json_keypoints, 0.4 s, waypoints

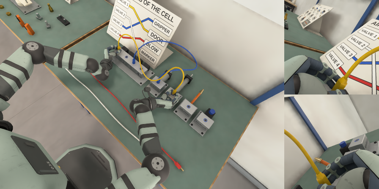R 687 -146 75, 99 10 -14, 10 -99 -1, 11, tips 14 27 104, 21 51 105, 5 50 105, -8 37 46. L 686 254 72, 98 -10 -18, -9 -100 2, 11, tips 13 -28 104, 20 -51 105, 5 -51 105, -8 -36 47. Base. Camera 292 -237 738, 37 26 -89, 68 -73 7
{"right": {"points": [569.1, -158.6, 91.9, 685.8, -131.1, 75.6, 688.9, -161.7, 75.4], "thumb": [13.6, 27.2, 104.5], "index": [20.6, 50.6, 105.3], "middle": [4.9, 50.5, 104.7], "ring": [-8.4, 36.6, 46.4]}, "left": {"points": [568.9, 265.5, 93.3, 685.0, 238.8, 72.0, 687.8, 269.2, 71.3], "thumb": [12.8, -28.0, 104.5], "index": [20.2, -51.0, 105.4], "middle": [4.8, -51.2, 104.8], "ring": [-8.2, -36.5, 47.1]}, "base": [0.0, 0.0, 0.000]}

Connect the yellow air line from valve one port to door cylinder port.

{"right": {"points": [569.6, -157.0, 84.2, 686.6, -134.3, 67.1, 688.7, -154.5, 67.0], "thumb": [13.2, 48.7, 95.7], "index": [17.8, 39.3, 101.5], "middle": [4.9, 42.0, 101.0], "ring": [-8.4, 36.6, 46.3]}, "left": {"points": [570.2, 264.7, 87.0, 686.5, 242.9, 65.0, 688.5, 263.3, 64.5], "thumb": [14.5, -48.5, 96.5], "index": [18.1, -39.3, 100.6], "middle": [4.7, -42.7, 101.2], "ring": [-8.2, -36.6, 47.2]}}
